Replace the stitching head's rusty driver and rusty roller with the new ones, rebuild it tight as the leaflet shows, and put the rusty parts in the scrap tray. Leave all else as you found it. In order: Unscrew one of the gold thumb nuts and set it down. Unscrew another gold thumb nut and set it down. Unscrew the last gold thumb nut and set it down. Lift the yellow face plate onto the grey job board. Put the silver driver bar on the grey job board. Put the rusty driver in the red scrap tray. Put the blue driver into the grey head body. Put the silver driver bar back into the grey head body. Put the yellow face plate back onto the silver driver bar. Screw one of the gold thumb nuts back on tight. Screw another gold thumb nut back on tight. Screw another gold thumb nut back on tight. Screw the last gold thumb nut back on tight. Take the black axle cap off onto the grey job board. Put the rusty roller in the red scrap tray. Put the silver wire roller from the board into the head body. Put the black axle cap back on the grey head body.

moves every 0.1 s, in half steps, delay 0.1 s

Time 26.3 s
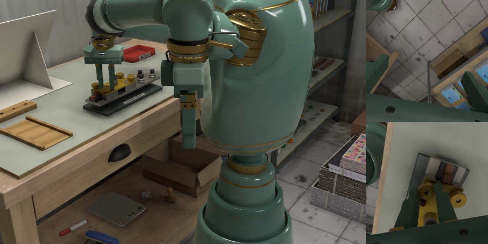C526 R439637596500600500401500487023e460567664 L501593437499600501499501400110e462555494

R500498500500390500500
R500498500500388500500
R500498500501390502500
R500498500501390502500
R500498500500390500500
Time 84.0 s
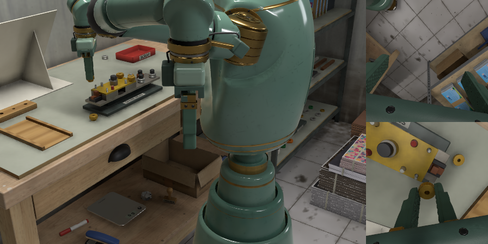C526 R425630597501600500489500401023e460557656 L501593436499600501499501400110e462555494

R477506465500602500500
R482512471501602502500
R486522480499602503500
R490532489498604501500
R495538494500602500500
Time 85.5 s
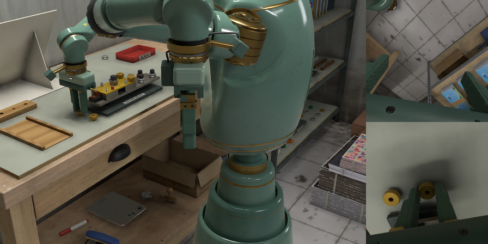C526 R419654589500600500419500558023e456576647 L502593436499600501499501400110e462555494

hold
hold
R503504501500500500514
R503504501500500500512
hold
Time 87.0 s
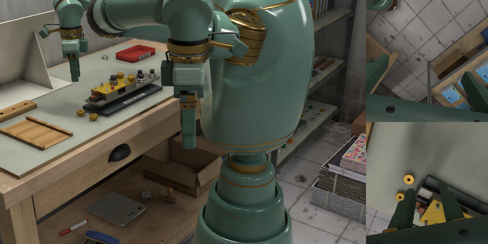C526 R415628603500600500511500599035e460563661 L501593436499600501499501400110e462555494

R533480546500608500500e519502558
R542492546501608497500
R550502545501606497500
R558510543499608498500
R565516544500608500500
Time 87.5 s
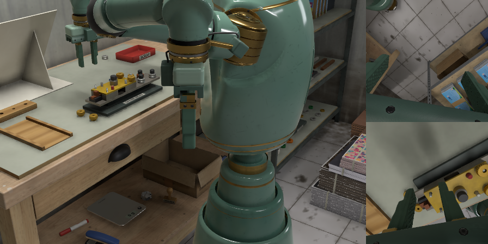C526 R426625615500600500590500543035e466565678 L501593436499600501499501400110e462555494

R570522544502608499500
R573528543501608497500
R572530539499600498500
R550522527499568498500
R524510513499532498500
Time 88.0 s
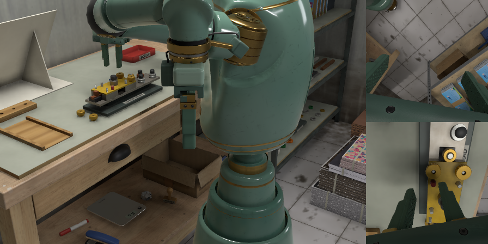C526 R444631626499600500587501451035e475574692 L501593437499600501499501400110e462555494

R508504503
hold
hold
hold
R500520500
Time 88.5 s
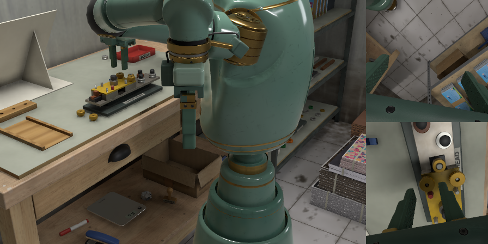C526 R446632626500600500583500444035e476574693 L501593437499600501499501400110e462555494

R500536500
R500530500
hold
R502502499
R502500499500500500478
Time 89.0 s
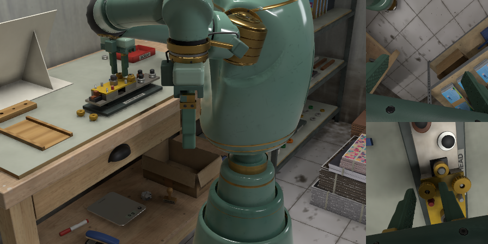C526 R446637626500600500583500445035e476578693 L501593437499600501499501400110e462555494

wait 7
R502498499
hold
hold
R502498499500454500500
R502498499500408500500
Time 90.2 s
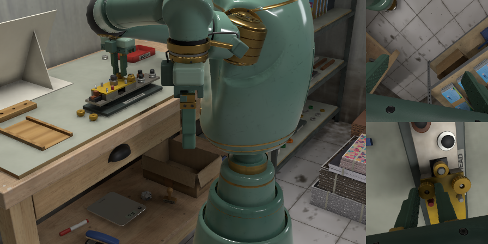C526 R446638626500600500590500456024e475577692 L501593437499600501499501400110e462555494

R502498499501390502500e499472498
R502498499501390502500
R502498499501390502500
R502498499501390502500
R502498499500388500500
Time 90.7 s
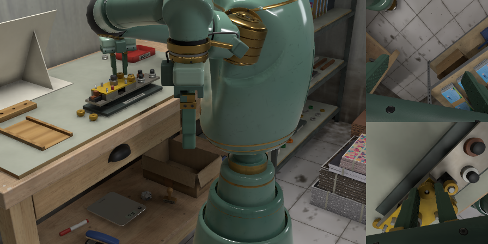C526 R446638626500600500584500555024e475571692 L501593437499600501499501400110e462555494

R502498499500388500500
R502498499500388500500
R502498499500390500500
R502498499500390500500e500474496
R502498499500390500500
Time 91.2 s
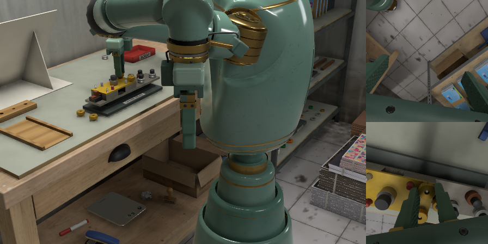C526 R446637627500600500495500600024e475566691 L501593437499600501499501400110e462555494

R502498499500390500500
R501498497500390500500
R501498497500388500500
R501498497500390500500
R501498497500388500500
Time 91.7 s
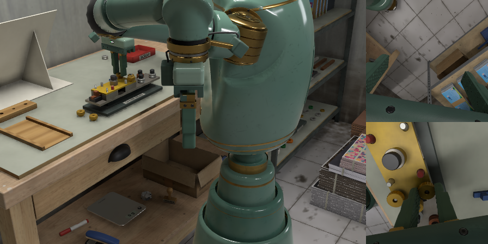C526 R446637627500600500411500547024e475561690 L501593437499600501499501400110e462555494

R501498497500388500500
R501498497500390500500
R501498497500390500500e502480495
R501498497500388500500
R501498497500390500500
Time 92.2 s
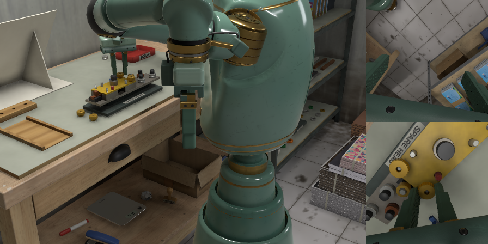C526 R446637627500600501415500447024e475557688 L501593437499600501499501400110e462556494

R501498497500390500500
R501498497500388500500
R501498497500388500500
R501498497500390500500
R501498497500390500500e500482491
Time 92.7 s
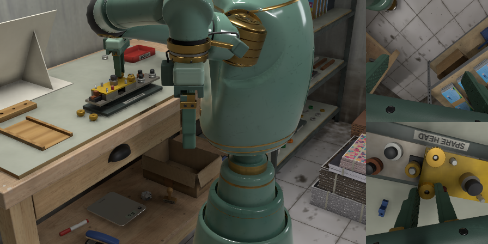C526 R446637627500600500503500400024e475554687 L501593437499600501499501400110e462555494

R501498497500398500500
R501498497500436500500
R501498497500476500500
hold
hold
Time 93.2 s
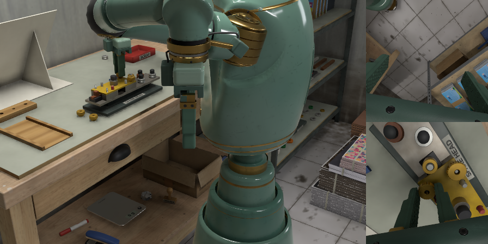C526 R446637627500600500551500414024e475552686 L501593437499600501499501400110e462555494

R501498497500500500514
R501498497500500500509
hold
hold
R501500502500510500500
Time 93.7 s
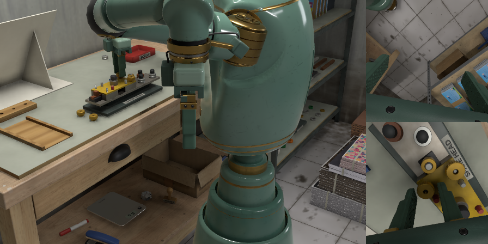C526 R446637626500600500551500414033e475552686 L501593436499600501499501400110e462555494

R501498502500548500500
R502498499500588500500
R502498499500606500500
R501500502500610500500
R501500502500610500500
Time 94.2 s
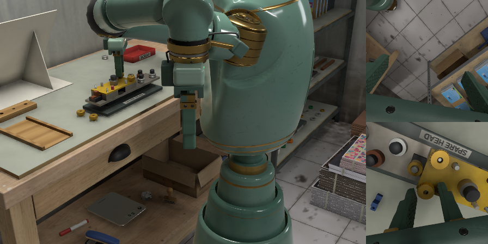C526 R446637626500600500477500403033e475554687 L501593436499600501499501400110e462555494

R500500500498610501500
R502500499498612501500
R503500501500612500500
R500498500500610500500
R500498500500610500500e499508503
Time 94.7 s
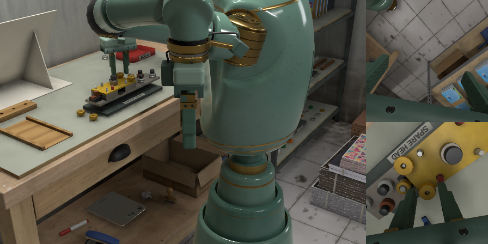C526 R446637626500600500405500470033e475558689 L501593437499600501499501400110e462555494

R500500500500612500500
R503500501500610500500
R501500502500610500500
R500500500500612500500
R500498500500612500500
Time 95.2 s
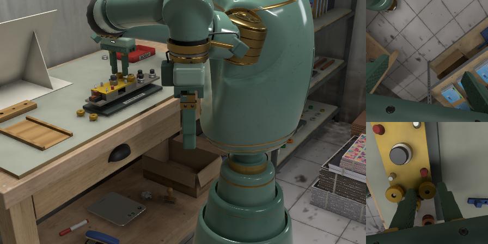C526 R446637626501600500426500567033e475562690 L501593437499600501499501400110e462555494

R502498499501612502500
R502500499501610502500
R500500500500610500500e500514504
R501500502498610501500
R501500502500610500500
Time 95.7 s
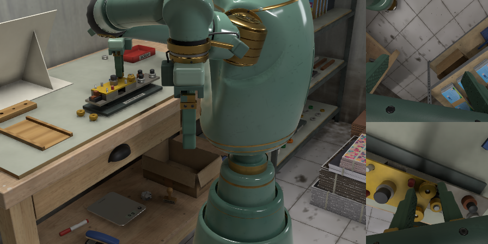C526 R446637626500600500521500598033e475567691 L501593437499600501499501400110e462555494

R502498499500610500500
R502500499500610500500
R500500500500610500500e502512504
R501500502500610500500
R502500499500610500500
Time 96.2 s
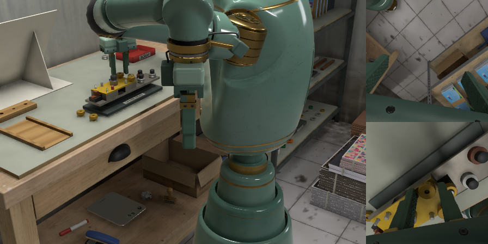C526 R446637626500600500595500532033e475571692 L501593436499600501499501400110e462555494

R502500499500612500500
R500500500500612500500
R501500502500602500500
R501500502500564500500
R502498499500524500500
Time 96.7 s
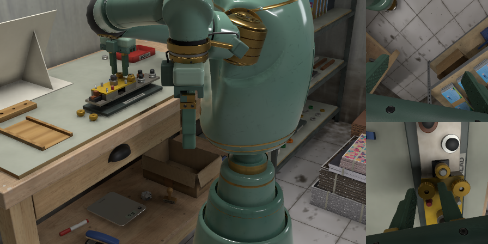C526 R446637626500600500584500446033e475577692 L501593437499600501499501400110e462555494

R500500500
R500500500500498500480
hold
hold
hold
